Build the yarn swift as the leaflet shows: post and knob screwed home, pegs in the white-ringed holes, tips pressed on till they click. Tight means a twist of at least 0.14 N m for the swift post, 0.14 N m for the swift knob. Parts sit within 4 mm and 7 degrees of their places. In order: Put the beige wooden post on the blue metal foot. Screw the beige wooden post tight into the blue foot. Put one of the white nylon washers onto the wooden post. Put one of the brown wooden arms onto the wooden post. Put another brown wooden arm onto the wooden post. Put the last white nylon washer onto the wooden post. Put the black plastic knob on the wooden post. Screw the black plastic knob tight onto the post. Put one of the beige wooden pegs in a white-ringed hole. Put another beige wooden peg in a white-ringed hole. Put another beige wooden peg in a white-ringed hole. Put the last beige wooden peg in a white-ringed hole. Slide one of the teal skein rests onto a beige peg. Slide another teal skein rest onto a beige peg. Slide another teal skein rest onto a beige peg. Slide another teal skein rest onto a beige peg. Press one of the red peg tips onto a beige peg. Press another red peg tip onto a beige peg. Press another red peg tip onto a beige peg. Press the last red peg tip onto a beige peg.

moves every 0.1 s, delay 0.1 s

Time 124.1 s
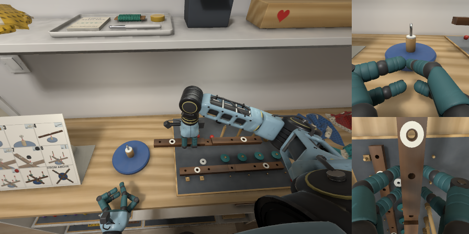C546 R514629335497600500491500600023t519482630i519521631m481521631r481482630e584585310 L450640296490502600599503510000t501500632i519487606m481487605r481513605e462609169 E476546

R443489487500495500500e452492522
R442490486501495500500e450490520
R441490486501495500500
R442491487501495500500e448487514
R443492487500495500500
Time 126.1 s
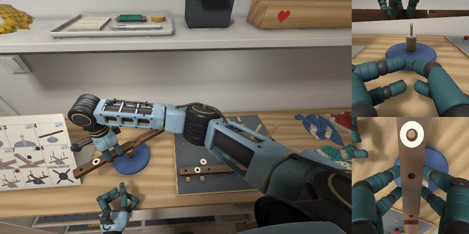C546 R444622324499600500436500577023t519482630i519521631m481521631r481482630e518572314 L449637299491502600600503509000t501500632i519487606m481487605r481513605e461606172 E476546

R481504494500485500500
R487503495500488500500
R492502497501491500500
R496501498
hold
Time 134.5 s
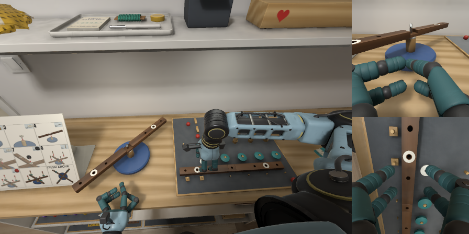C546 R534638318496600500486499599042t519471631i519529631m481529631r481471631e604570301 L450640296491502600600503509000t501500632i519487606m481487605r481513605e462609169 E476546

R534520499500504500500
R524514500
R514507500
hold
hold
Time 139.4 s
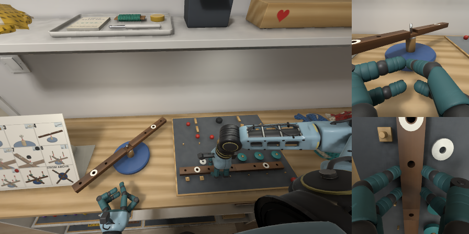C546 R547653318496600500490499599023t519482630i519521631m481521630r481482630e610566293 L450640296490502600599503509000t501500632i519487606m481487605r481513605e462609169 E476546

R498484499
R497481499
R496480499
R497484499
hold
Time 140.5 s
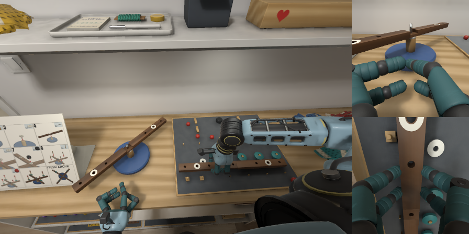C546 R545645317496600500490499600023t519482630i519521631m481521630r481482630e611563293 L450640296490502600599503509000t501500632i519487606m481487605r481513605e462609169 E476546

R499499499500500499500
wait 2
R496496499
R492491499500499500500
R483484498
R475476498500498499500
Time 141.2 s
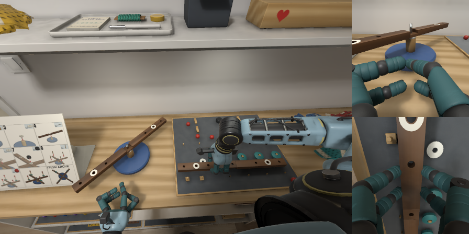C546 R544644317496600500490500599023t519482630i519521631m481521630r481482630e611563293 L450640296490502600599503509000t501500632i519487606m481487605r481513605e462609169 E476546

R466470498500497499500t499527486i500457472
R461466499500496499500
R457468499500496499500
R456471500500494499500
R455475500501490500500e462519529
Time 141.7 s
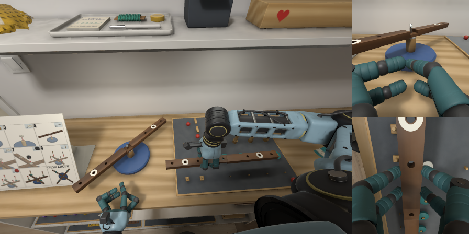C546 R533634317497600500486500599023t518482630i519521631m481521630r481482630e604570300 L450640296490502600599503510000t501500632i519487606m481487605r481513605e462609169 E476546

R455479500501485500500
R455482500500482500500
R455485500500480500500
R455486501500479500500
R456487501501478500500
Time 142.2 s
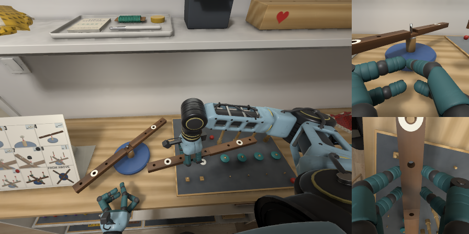C546 R515624321497600499469500595023t518482630i519521631m481521630r481482630e588574313 L449638299491502600600503509000t501500632i519487606m481487605r481513605e460606172 E476546

R458489501501478500500
R460491501501478500500
R465494501501479500500
R469496501500479500500
R473497501500477500500
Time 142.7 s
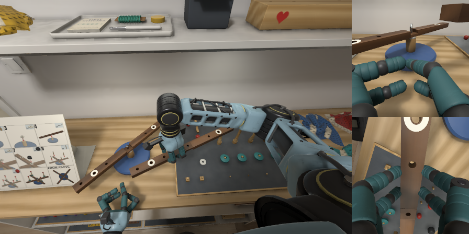C546 R497620322498600498443500582023t519482630i519522631m481518630r481479631e571577319 L449638299491502600600503509000t501500632i519487606m481487605r481513605e461606172 E476546

R475498502500476501500t500526487m500463476r500545472
R477498502501475501500
R479499503501474501500
R481499502501474501500
R482499502500474501500t499523488i500458473m500469479r500546471
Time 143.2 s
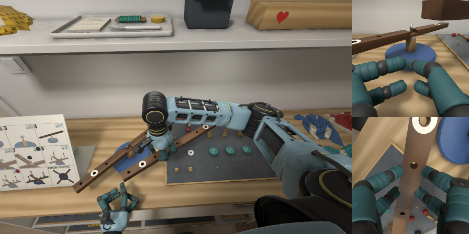C546 R489621326499600497422501563019t520485629i519521630m481512628r481476631e563578324 L451639301490502599599503510000t501500632i519487606m481487605r481513605e464608173 E476546

R483499502500474501500
R483499502500473501500t498522489m500474482r500550469
R484499503501472501500t499521489i500454471m500476484r500552468
R484499502501471501500t499520490m500478486
R484500502500470502500i500450469m500481488
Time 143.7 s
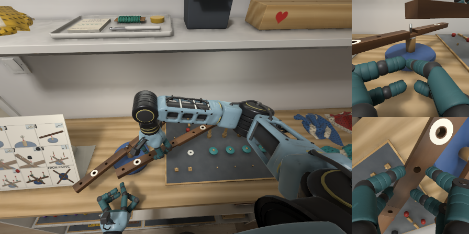C546 R483621327500600497409501542024t519487628i519527632m481507625r481466632e557577326 L450639301490502599599503510000t501500632i519487606m481487605r481513605e464608174 E476546

R485500503500469502500t499518491i500447465m500481489r500560463e491493503
R488500502500471501500t500521489i500452467m500464476r500539473
R490498500500474501500t501523488i500455470r500530480
R490498500500476501500
R489498501501477500500
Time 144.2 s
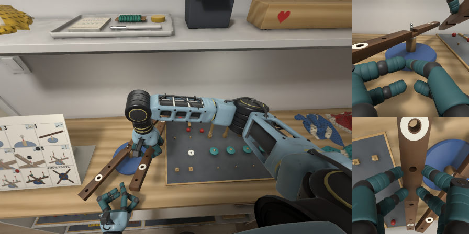C546 R475619325499600496400500507021t518484629i519522631m481516630r481489627e552574323 L449637299491502600600503509000t501500632i519487606m481487605r481513605e461606171 E476546

R489499501501478500500i500454469
R488499501501479500500
R489499501501479500500
R488500500501479501500
R488500500501479501500
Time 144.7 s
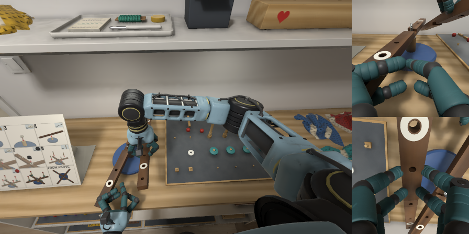C546 R470619326501600496402500479021t518484629i519522631m481515630r481488628e548572324 L449637299491502600600503509000t501500632i519487606m481487605r481513605e461606172 E476546

R488501500501479501500i500456470
R488502500501478501500
R489503500501478500500t499523489i500455470m500478484
R489503501501478501500
R489503501501478501500
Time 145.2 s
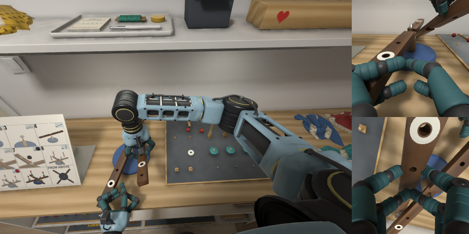C546 R465621326502600497412500453022t520483629i519521631m481504625r481495626e544572324 L449637299491501600600503509000t501500632i519487606m481487605r481513605e461606172 E476546

R489504501501478501500
R489505501500478501500
R489505500500479501500
R490504500500481501500
R491503500500484501500 Lt500499500
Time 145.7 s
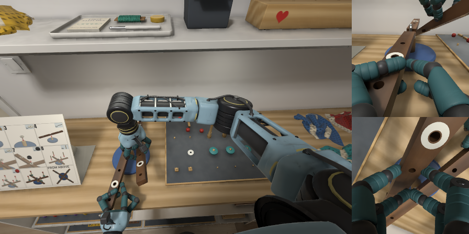C546 R463624328502600498428501430024t521481630i519522631m481505625r481495626e541573326 L451639301490501599599503510000t501500632i519488605m481487605r481513605e464608174 E476546

R493502500500488501500 Li500499500
hold
R496500500499494502500
Lt500498499
Rt497526488i501455469
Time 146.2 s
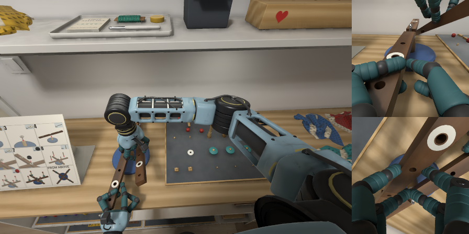C546 R461625328503600500436501423025t522481630i519522632m481505625r481495626e539572326 L451639301490501599599503510000t501501633i519487605m481487605r481513605e464608174 E476546

Ri501454469
R496500499i502454468r500525481
Rt496526488i502454468 Lt500498499
R497500499499499501500i502454468
R498500500499502501500i502454468
R498501500499505501500i502454468 Lt500497499
R499501501499508501500i502454468
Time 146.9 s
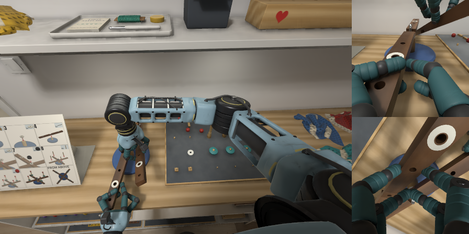C546 R461625328503600500434501425025t521481630i519522632m481505625r481495626e539573326 L450639301490501599599503510000t501500632i519487605m481487605r481513605e464608174 E476546

R499501501498509501500i503454468
R500501501499511501500i503454468
R501501501499511502500i503455468
R501501501499512501500i503455468e505500501
R502501501499512501500i503455468
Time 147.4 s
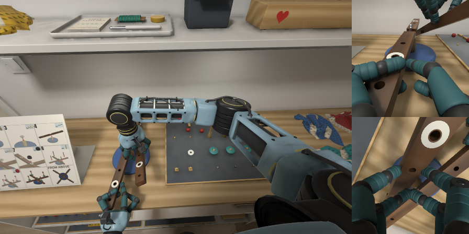C546 R462625328502600499424501435024t519481630i519522631m481505625r481495626e540573325 L451639301490501599599503510000t501500633i519487605m481487605r481513605e464608174 E476546

R502501501499512501500i503455468
R503501501500512501500i503455468
R503500501500513501500i503456469
R504500501500513500500t500527488i503456470 Lt500497498i500500501
R504500500500513500500i503457470
